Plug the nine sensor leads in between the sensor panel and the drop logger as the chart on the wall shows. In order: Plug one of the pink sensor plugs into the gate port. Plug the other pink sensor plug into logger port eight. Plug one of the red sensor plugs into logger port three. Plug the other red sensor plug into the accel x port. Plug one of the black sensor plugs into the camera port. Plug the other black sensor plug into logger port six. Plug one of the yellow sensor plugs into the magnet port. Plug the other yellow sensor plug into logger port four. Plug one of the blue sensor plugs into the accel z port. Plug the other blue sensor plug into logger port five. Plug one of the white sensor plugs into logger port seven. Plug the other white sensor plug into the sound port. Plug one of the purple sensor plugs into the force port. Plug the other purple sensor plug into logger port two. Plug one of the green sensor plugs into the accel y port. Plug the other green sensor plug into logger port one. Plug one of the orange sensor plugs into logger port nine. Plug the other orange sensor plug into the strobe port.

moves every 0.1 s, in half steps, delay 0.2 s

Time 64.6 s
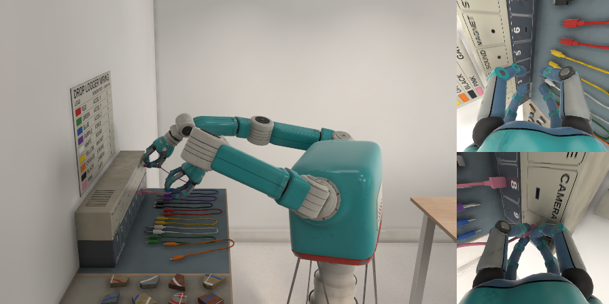C516 R424625634431572508448443564004t500486620i506500614m500504614r483500622e531595649 L454630579424564490536554576033t500523623i523500623m500477623r477500623e484574514

R491504502t500497499i507500501m500507501r498500499 L521458432
R494504502500502503500t500498500i507500502m500506501r498500500 L518464440
R497502503t500498500m500504501r499500499 L511470451
R505490503i508500504 L506484474
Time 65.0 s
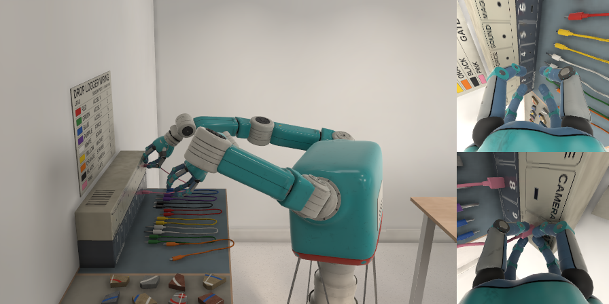C516 R424625634430571507449443564012t500483620i508500613m500509614r479500622e530595649 L458621565424564490536554576033t500523623i523500623m500477623r477500623e489570499

R515478503t500499500i508500505m500503502
R530476495499500498500t500499500i505500504m500501501 L500496500
R544482484497498500500t500497503i512500508m500512508r500500502
R552498459495494504500t500499502i508500505m500510506r503500500
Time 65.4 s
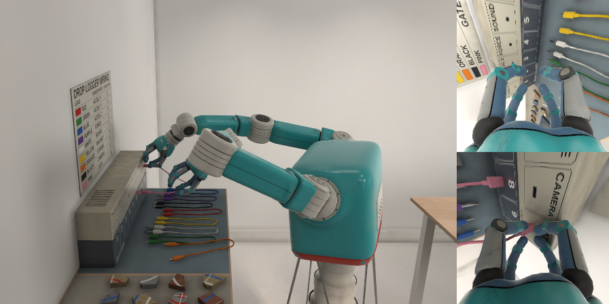C516 R426623634429570508449442564017t500481620i515500617m500512615r478500621e532591656 L459619560424565490536554576033t500523623i523500623m500477623r477500623e491570495

R555514438494492505500t500510496i492500496m500494498r518500492
R554524431494492505500t500503499i498500499m500500501r505500498
R552526435494492505500t500510495i485500493m500486494r515500493
R547534444491492505500t500493504i507500505m500508505r491500505
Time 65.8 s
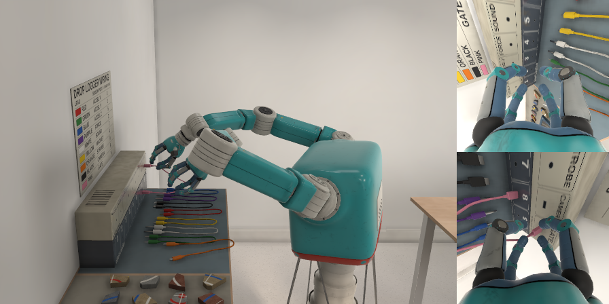C516 R435624626428569503448443564024t500481622i521500621m500519621r482500621e534588665 L459619560424564490536554576033t500523623i523500623m500477623r477500623e491570495

R542546451491492505500i507500504
R534560460493492504500t500492504m500510505
R528566468494494505500r494500502
R517544480495496504500i501500501m500501500
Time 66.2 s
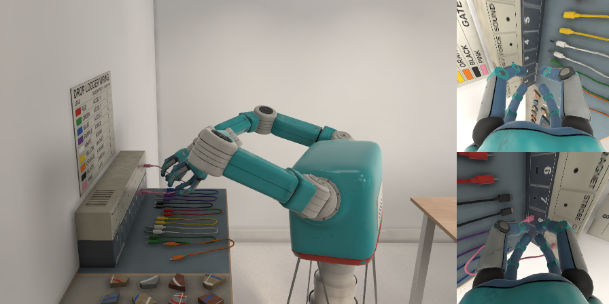C516 R445632613425566495447445564021t500482622i517500621m500517622r485500621e535589669 L459619560424564490536554576033t500523623i523500623m500477623r477500623e491570495

R508516491
hold
hold
hold
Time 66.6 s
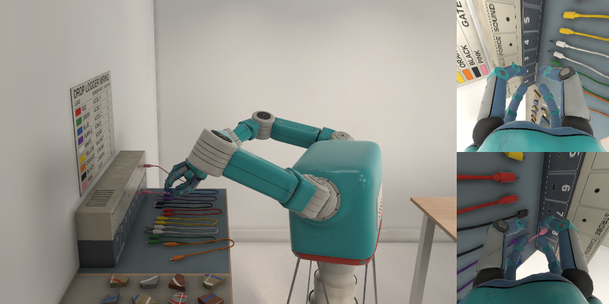C516 R449642608424564490446446564028t500479623i522500623m500521623r479500623e534594670 L459619560424564490536554576033t500523623i523500623m500477623r477500623e491570495

hold
R500504484t500497500i502500500m500503500r497500500
R500514466
R498524454 L502498499
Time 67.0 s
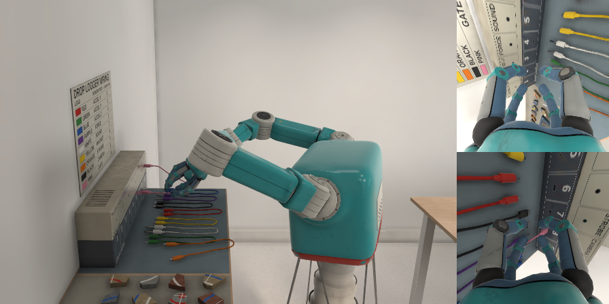C516 R449642608424564490446446564028t500479623i521500623m500521623r479500623e534595669 L459619560424564490536554576033t500523623i523500623m500477623r477500623e491570495

R495528454
R495528470
R497524487500500500500
R497522497
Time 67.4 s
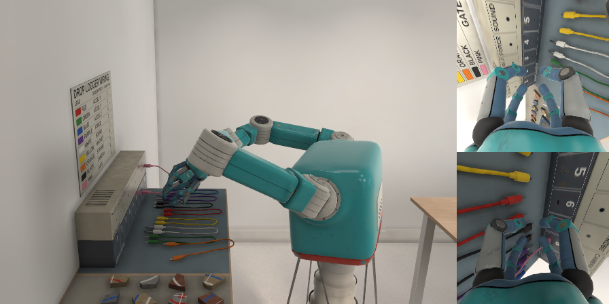C516 R448648600424564490446446564034t500476623i523500623m500524623r476500623e532598662 L459619560424564490536554576033t500523623i523500623m500477623r477500623e491570495

R499520498
R500512500
R500506500
hold
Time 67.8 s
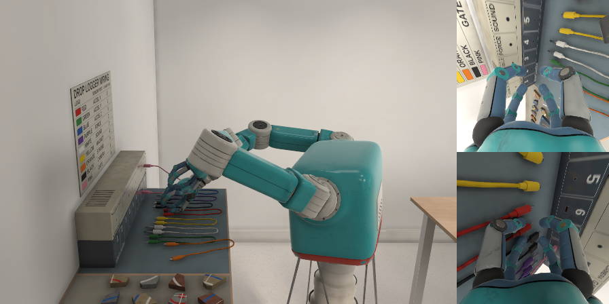C516 R447653598424564490446446564034t500477623i523500624m500524623r476500623e531602660 L459619560424564490536554576033t500523623i523500623m500477623r477500623e491570495

hold
R502500499
R503498500t500498501
R503504500r498500501
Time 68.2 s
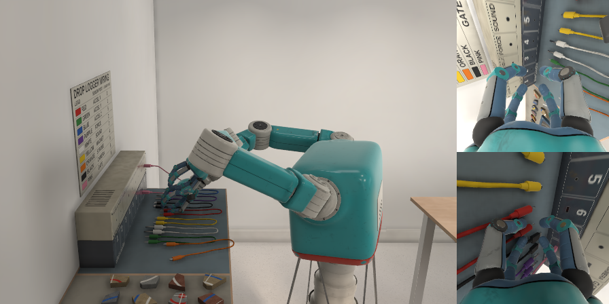C516 R447653598424564490446446564033t500478623i523500624m500524623r477500623e531602660 L459619560424564490536554576033t500523623i523500623m500477623r477500623e490570495

R503512497t500503501i495500500m500496500r502500501
R502516499t500511500i487500499m500488500r510500500
R501516502t500511501i487500500r510500501
R500512500t500503501i495500499m500492500r504500501
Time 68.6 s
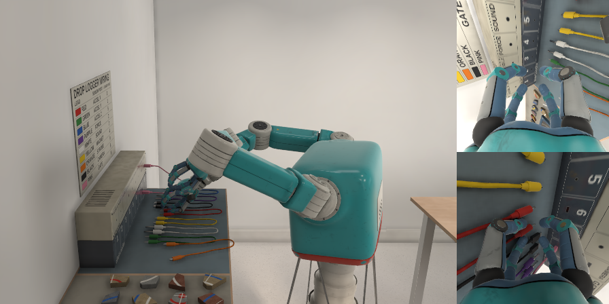C516 R448654598423564490446445564031t500479623i523500624m500523623r479500622e531602660 L459619560424564490536554576033t500523623i523500623m500477623r477500623e491570495

Rt500509493i484500489m500484489r514500490
Rt500521482i471500473m500471474r530500474
Rt500526477i467500467m500468467r535500466
Rt500530475i470500470m500470470r538500463
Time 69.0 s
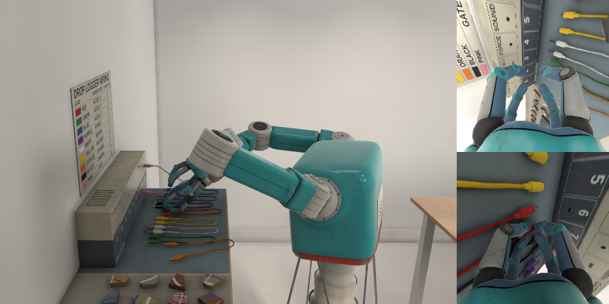C516 R448655598423564490446445564008t500486622i507500619m500508619r487500622e531603660 L459619560424564490536554576033t500523623i523500623m500477623r477500623e490570495

Ri471500472m500471472r538500463
Rt500529477i471500472
Rr538500462
Ri471500471m500471471
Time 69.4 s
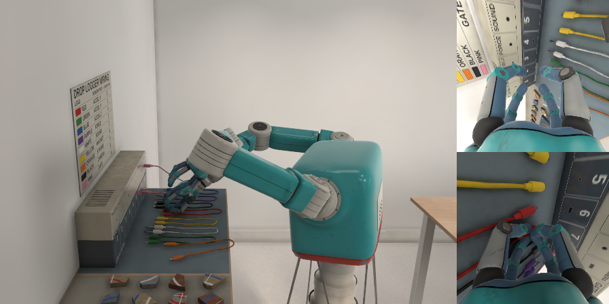C516 R448655598424564491446445564004t500488620i504500616m500505616r488500621e531603660 L459619560424564490536554576033t500523623i523500623m500477623r477500623e490570495

L500498500
hold
hold
R503494500 Lt500498499i497500499m500503499r504500498
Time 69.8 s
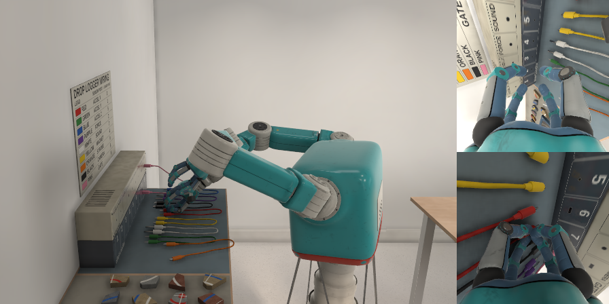C516 R448655598424564491446445564002t500490620i503500616m500505617r487500621e531603660 L459619560424564490536554576033t500523623i523500623m500477623r477500623e491570495

R506476500499500498500 Lt500492497i489500496m500512496r513500495
R510454505499504496500 Lt500497499i496500499m500505499r506500498
R514440514498508491500t500523483i475500478m500475478r535500469 Lt500491497i488500495m500513495r513500495
R520440527497514484500t500518489i481500486m500481486r529500478 Lt500503502i505500502m500495502r494500503
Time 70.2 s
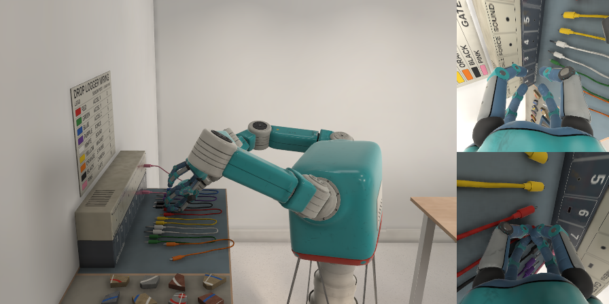C516 R448653598424565490446446564002t500490620i503500616m500505617r487500621e531602660 L459619560424565490536554576028t500521622i520500622m500480622r480500622e490570495

R525444539498520476500t500512493i488500492m500488492r522500486
R533454548496520474500t500511494i490500493m500489493r521500487
R537466555498520476500t500515491i485500489m500484489r525500483 L503498500i504500502
R540476563498520476500t500512493i489500493m500488492r521500487 L503506510500498500500
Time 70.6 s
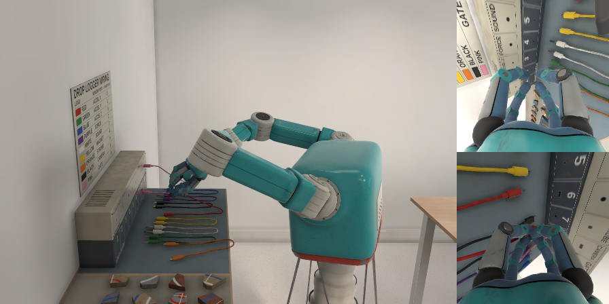C516 R452641604432573497447454571003t500489620i503500617m500506618r487500622e533593663 L459619560424564490536554576022t500519622i517500621m500483622r483500622e491570495

R542484564498520476500 L504518520501494502500
R540490566496518477500t500514492i487500491m500486491r523500485 L508538540500490500500
R540494566496520477500t500513492i488500491r522500485 L511554559500486500500e469514597
R543500569498522476500t500512493i489500493m500488492r521500487 L513562565500486500500e473520604
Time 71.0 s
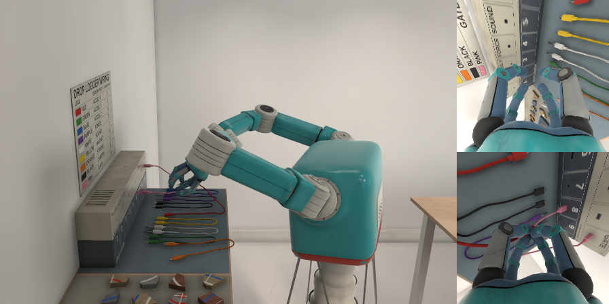C516 R461636618447584504451465579004t500489621i504500617m500507618r487500622e536587671 L459621562424564489534554577029t500521623i521500623m500479623r479500623e489570499

R543504569499520474500 L512560561500486500500
R535504554499516480500 L511554556500488500500e488528594
R524504537498512486500 L510548552500490500500e500510584
R514502520 L509528532501494502500e506500553
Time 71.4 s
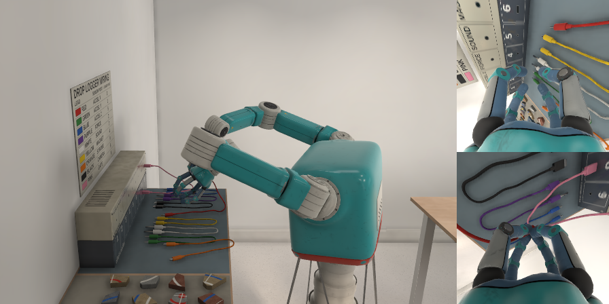C516 R470637633464593509458475587004t500489621i504500618m500507618r486500622e540586680 L461634576426564480526554580029t500521623i521500623m500479623r479500623e483575520

R507500505500502497500 L503506510
hold
L502498499
R500496500 L503498500
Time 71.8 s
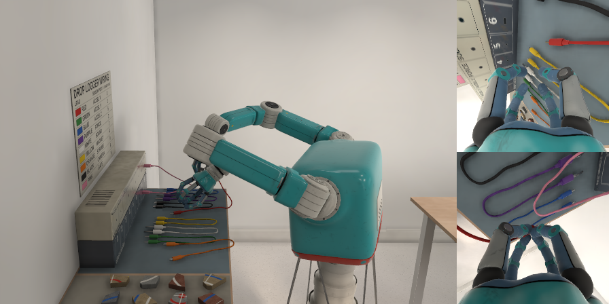C516 R474638638471595510461478590004t500489621i504500618m500507618r486500622e542586683 L463641583427564477521554581029t500521623i521500623m500479623r479500623e483576532

hold
L500498500t500504500i504500500m500495500r496500500
L492504509
L483512520t500504500r496500500
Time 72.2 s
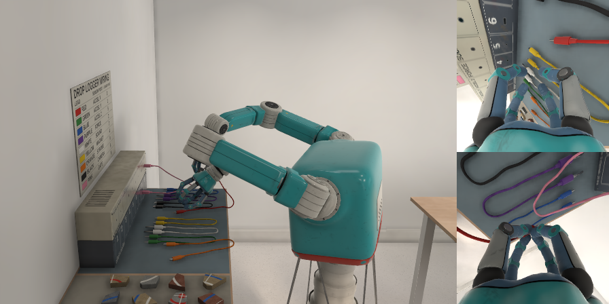C516 R474638638471595511461478590004t500489621i504500618m500507618r486500622e542586683 L463642583427564477522554581029t500521623i522500623m500479623r479500623e483577532

L478522529
L479526537
L486528533500500500500
L494526524
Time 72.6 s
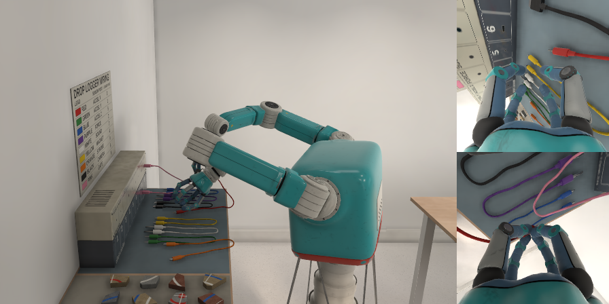C516 R474638638471595511461478590004t500489621i504500618m500507618r486500622e542586683 L459645587427564477522554581037t500526623i525500623m500475623r475500623e483579536

L500522518
L506520519
L507514515
L506504508
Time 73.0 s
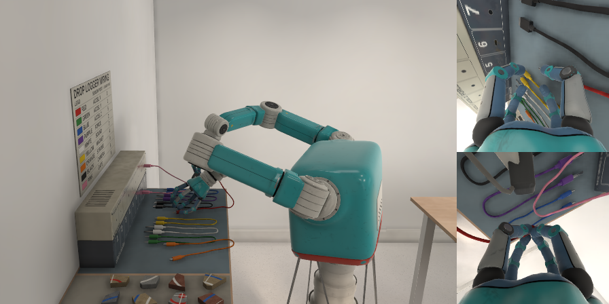C516 R474638638471595511461478590004t500489621i504500618m500507618r486500622e542586683 L457651593427564476521554581038t500526623i525500623m500475623r474500623e483584542

L504500502
hold
hold
L504496502
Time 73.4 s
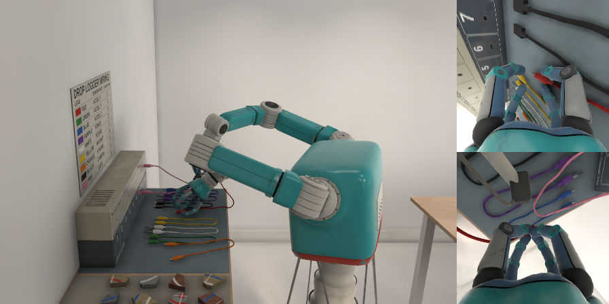C516 R474638638471595511461478590004t500489621i504500618m500507618r486500622e542586683 L458653595427564477521554581037t500525623i525500623m500475623r475500623e483586545

L505494503t500502501r498500500
L504502502
L503514500t500496500i495500500m500504500r504500500
L502518499t500488500i488500500m500511500r511500500
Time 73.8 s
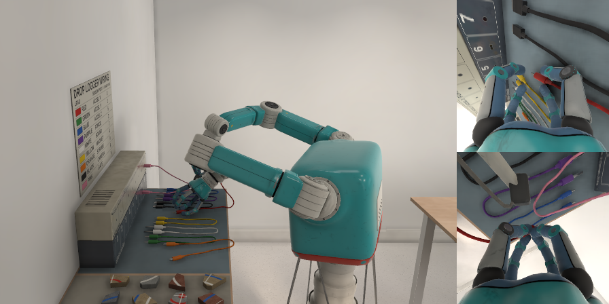C516 R474638638471595511461478590004t500489621i504500618m500507618r486500622e542586683 L458653596427564477522554581038t500525623i525500623m500475623r474500623e483586545

L500518497t500489501i487500500m500511500r510500501
Lt500491501i488500499m500512500r509500501
Lt500504500i493500499m500505500r495500501
Li496500499m500505500
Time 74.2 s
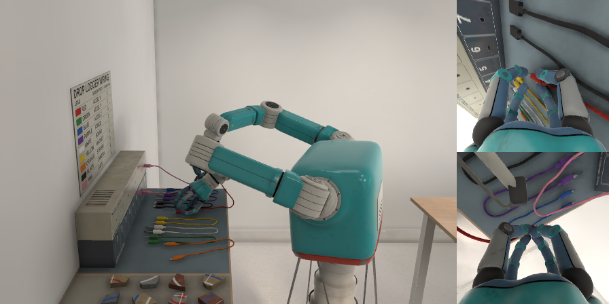C516 R474638638471595511461478590004t500489621i504500618m500507618r486500622e542586683 L459655596427564477522554581018t500514623i516500624m500483623r485500622e483587546

Lt500491496i491500495m500509495r510500495
Lt500478489i475500482m500526482r527500484
Lt500468478i464500465m500536465r539500467
Lt500466472i466500462m500534462r541500459
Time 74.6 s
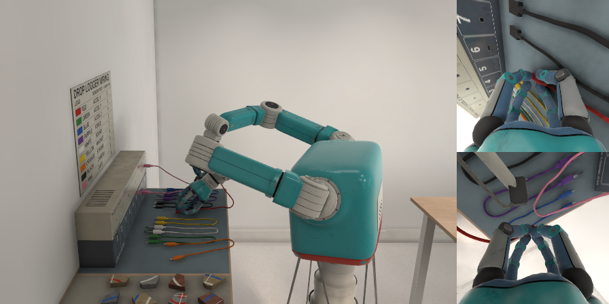C516 R474638638471595511461478590004t500489621i504500618m500507618r486500622e542586683 L459655596427564477521554581013t500515622i510500622m500489623r486500622e483587546

Lt500468473i469500466m500533465r540500460
Lt500470475i471500469m500531469r539500463
Lt500473478i472500471m500530471r539500464
Lt500474479i472500472m500530472r539500465
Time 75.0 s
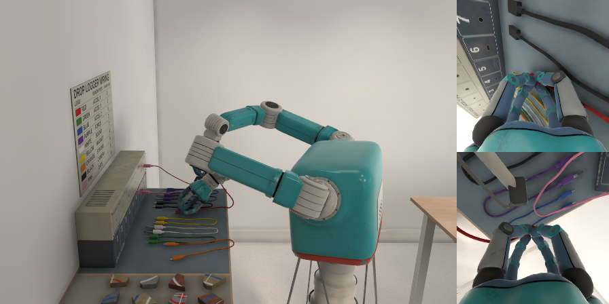C516 R474638638471595511461478590004t500489621i504500618m500507618r486500622e542586683 L459655596427564477522554581002t500509621i502500618m500494619r487500622e483587546

Li473500473m500529473r538500466
Lt500479486i478500481m500524481r531500477
L497506497t500492496i492500495m500509495r512500494
L497504497t500501500i501500500m500499500r499500500
L499502496t500502500i502500500m500499500r498500500
L499500496t500503499i503500500m500498499r497500500
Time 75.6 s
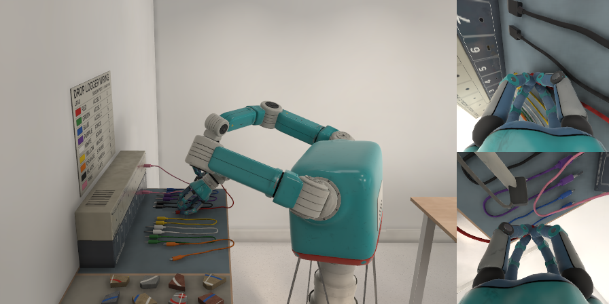C516 R474638638471595511461478590004t500489621i504500618m500507618r486500622e542586683 L459655596427564477522554581004t500510622i503500619m500493620r486500623e483587546

L500498497t500503499i504500500m500498499r497500500
L500496497t500509500i513500502m500492501r491500500
Lt500511501i514500503m500490502r490500500
Lt500511502i513500504m500490503r490500501
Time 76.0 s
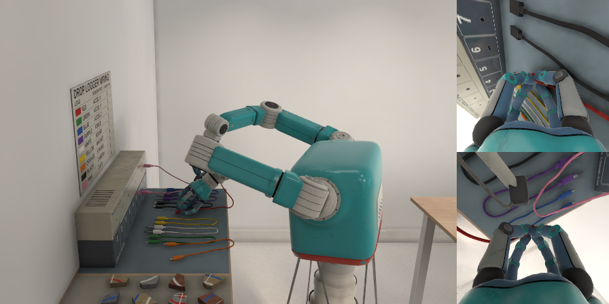C516 R474638638471595511461478590004t500489621i504500618m500507618r486500622e542586683 L458654596427564477522554581012t500514621i506500619m500489620r483500622e483587545

Lt500504501i509500503r490500501
Lr491500502
Lt500502502m500498501r491500502
Lt500501501i499500500m500501500r496500501
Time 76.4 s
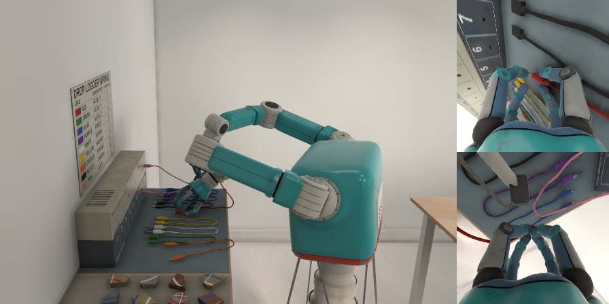C516 R474637638471595511461478590004t500489621i504500618m500507618r486500622e542586683 L458654596427564477522554581029t500522622i520500623m500479622r478500622e483587545

Lt500497499i493500497m500507497r504500499
L502508499t500493497i488500495m500512495r510500497
L500512497t500489495i483500492m500516492r515500494
L499510498t500481489i473500483m500526483r525500485
L499508498t500474481i467500471m500533471r532500474
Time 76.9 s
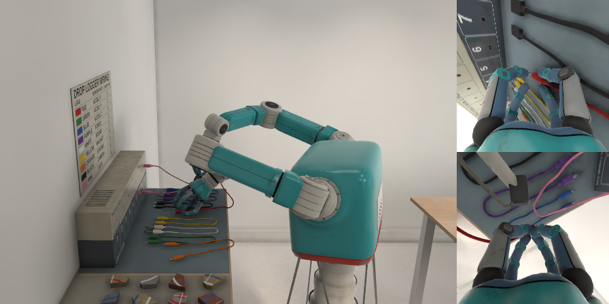C516 R474638638471595511461478590004t500489621i504500618m500507618r486500622e542586683 L459654596427564477522554581018t500518621i514500620m500486620r484500620e483587545

Lt500474480i472500473r532500471
Lt500475482i473500475m500528474r533500470
Lt500478484m500528475r533500469
Lt500477483
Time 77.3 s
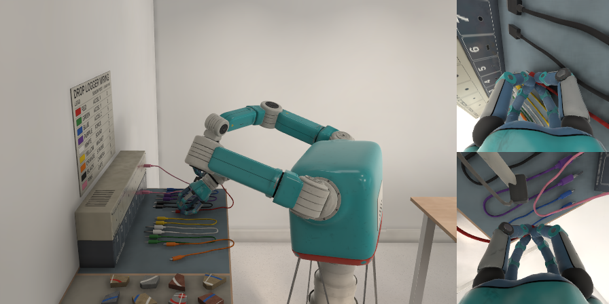C516 R474637638471595511461478590004t500489621i504500618m500507618r486500622e542586683 L459655596427564477522554581004t500512618i504500615m500495615r487500619e483587545

Lm500528474
hold
hold
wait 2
R486484512 L500492500
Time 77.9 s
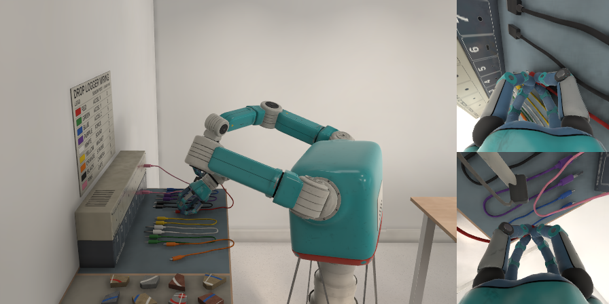C516 R474638638471595511461478590004t500489621i504500618m500507618r486500622e542586683 L459655596427564476522554581004t500512618i504500616m500495616r487500620e483587545

R470468526 L503476500
R459454535 L503466503501502502500t500479485i476500477m500526476r532500471
R457450536 L501464504501506502500t500484490i481500485m500521484r527500480
R468464527 L493468511500516500500t500486491i483500486m500519486r525500481
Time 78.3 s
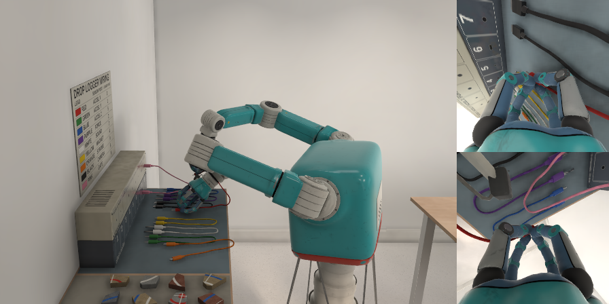C516 R468632643471595510461478590004t500489621i504500618m500507618r486500622e541585681 L459651596427564477522554581003t500511618i504500616m500495616r487500620e483585545

R482480516 L486474514500526500500
R494490505 L484476519498532501500t500490495i489500493m500513492r519500488
L483476520498532501500t500493497i493500495m500509495r515500491
L483476520500532500500r514500491
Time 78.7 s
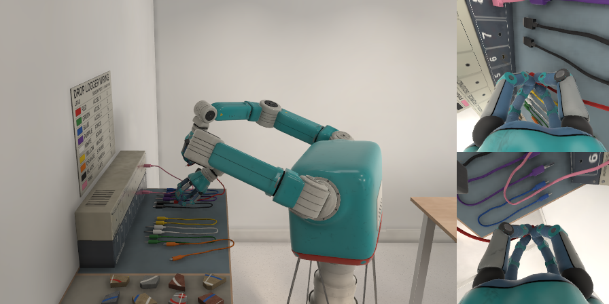C516 R463627647471595510461479590004t500489621i504500618m500507618r486500622e540584679 L456646599424564488534554577004t500511618i504500616m500494617r487500620e483582542

L483476520502534499500
L481472518501534502500
L481470521501534502500
L481470521500534500500
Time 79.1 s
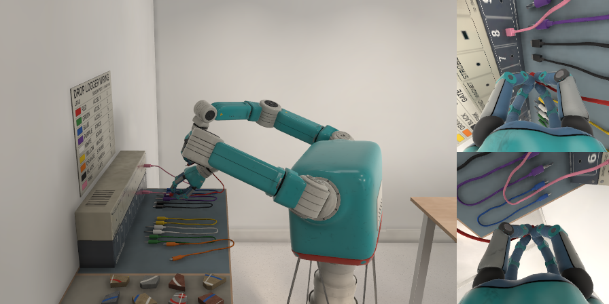C516 R463627647471595510461478590004t500489621i504500618m500507618r486500622e540584679 L452641605424564510554554564005t500512620i505500617m500494618r486500620e483579533

L483472520500532500500
L486476514500526500500e502490477
L491484511500518500500
L497490505
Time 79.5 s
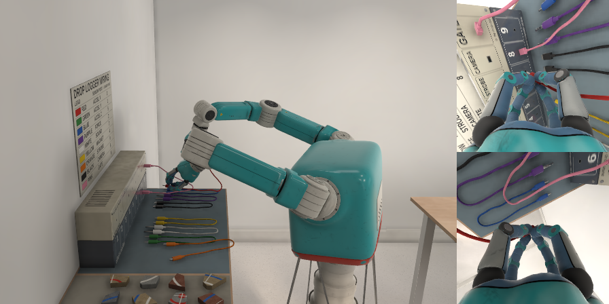C516 R463627647471595510461478590004t500489621i504500618m500507618r486500622e540584679 L448636609428564526567554551005t500512620i505500617m500494618r486500620e482578528

hold
hold
hold
hold
B500500503
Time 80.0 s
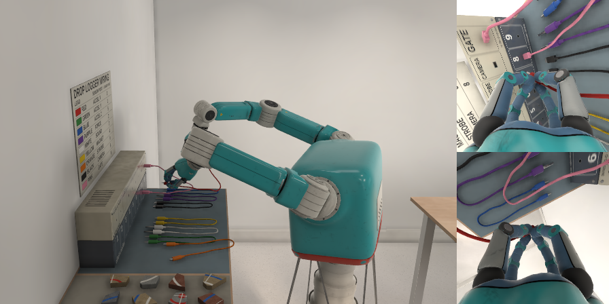C516 R463627647471595510461478590004t500489621i504500618m500507618r486500622e540584679 L447635610429564530569554547005t500512620i505500617m500494618r486500620e483576526

B500500510
B500500523
L502496496 B500501536
R500496497 B500502545
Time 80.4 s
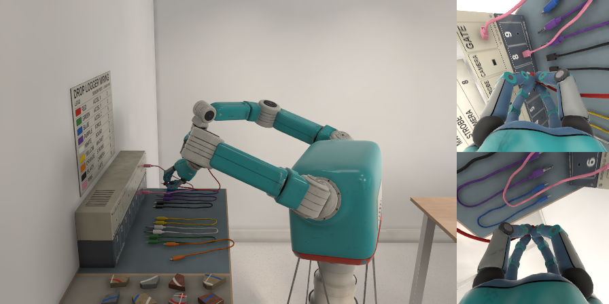C516 R461627644471595509459478588004t500489621i504500618m500507618r486500622e537584677 L446635606428564527568554550005t500512620i505500617m500494618r486500620e484576523

B500504553
R499498498 B500506561
L500498497 B500508566
B500510569
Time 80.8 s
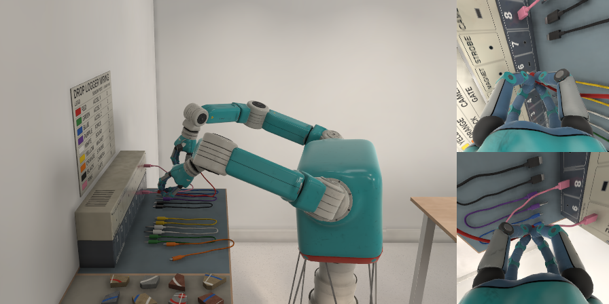C516 R452627622469595505445478580004t500489621i504500618m500507618r486500622e522584668 L444634583425564515559554560005t500512620i505500617m500494618r486500620e495577507

R502498499 L502498499 B500513570
B499516569
B499519566
B498522565
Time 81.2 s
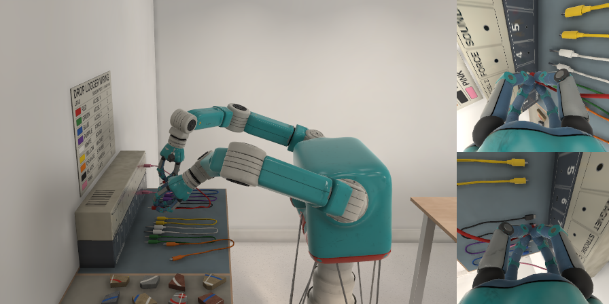C516 R446627595469595498430478568004t500489621i504500618m500507618r486500622e507584656 L446635555423564500545554571005t500512620i505500617m500494618r486500620e509577493

B498525560
B499528558
R502496499 B500530551
B500532541
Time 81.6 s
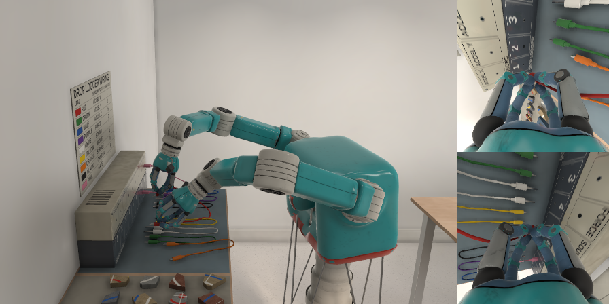C516 R445627568470595492418478553004t500489621i504500618m500507618r486500622e493584640 L453634529425564485531554578005t500512620i505500617m500494618r486500620e527577480

B501534532
R504494505 B502535527
hold
L500498503
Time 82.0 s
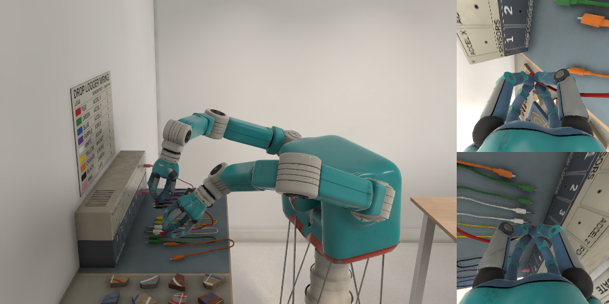C516 R447627555471595489413478544004t500489621i504500618m500507618r486500622e487584629 L459635516427564478523554581005t500512620i505500617m500494618r486500620e539577474

hold
hold
hold
hold
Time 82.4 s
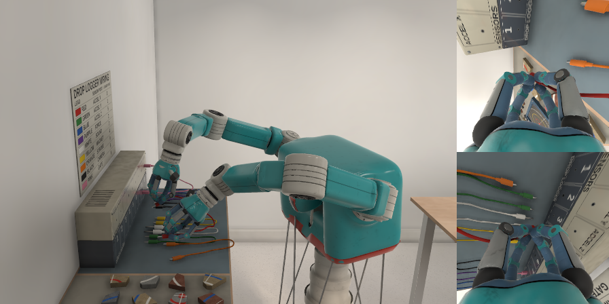C516 R448627552471595489412478542004t500489621i504500618m500507618r486500622e486584627 L460635514427564476521554581005t500512620i505500617m500494618r486500620e542576473

R501498502
hold
hold
hold
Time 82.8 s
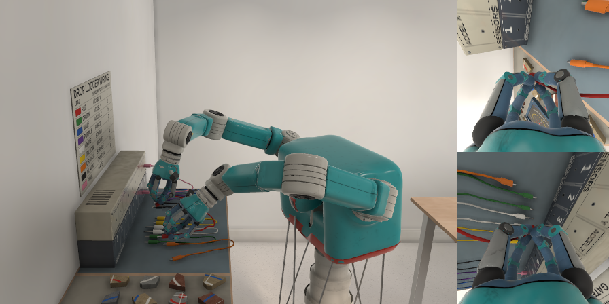C516 R447627552471595489412478543004t500489621i504500618m500507618r486500622e486584627 L460635514427564476521554581005t500512620i505500617m500494618r486500620e542576473

R503500500500504506500 L499494496500506500500 B500500500
R502506499498506510500 L494492490500516500500
R508512491496508517500t500514491i487500490m500485490r523500484 L493486480500524500500t500490494i489500492m500512491r517500489
R492520499495516522500t500513492i488500491m500486491r523500485 L480490486500532500500t500492495i491500494m500510493r515500491
